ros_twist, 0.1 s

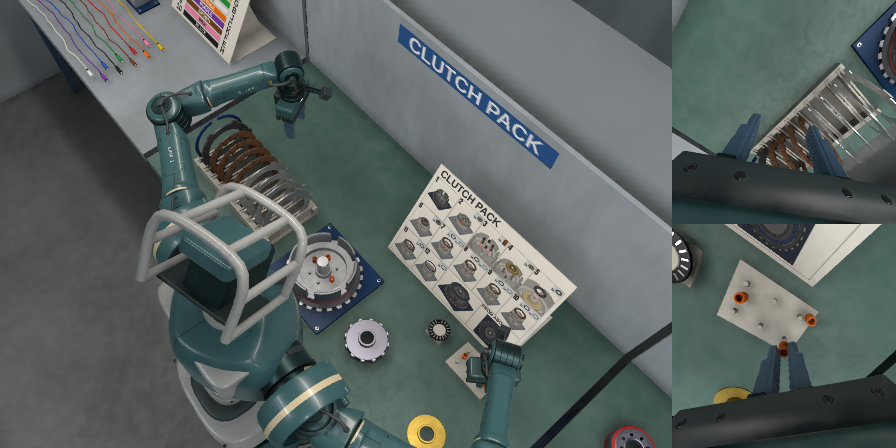R 441 -350 916, 0 -1 -100, 75 -66 1, 12. L 439 429 1083, 0 0 -100, -83 -56 0, 58. Base. Camera -36 -442 2328, 27 40 -88, 82 -58 -1

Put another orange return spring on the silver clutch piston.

right_twist: {linear: {x: -0.066, y: 0.168, z: 0.115}, angular: {x: 0.00, y: 0.00, z: 0.00}}
right_gripper: {position: 0.009}
left_twist: {linear: {x: 0.000, y: 0.000, z: 0.000}, angular: {x: 0.00, y: 0.00, z: 0.00}}
left_gripper: {position: 0.058}
cmd_vel: {linear: {x: 0.000, y: 0.000}, angular: {z: 0.00}}
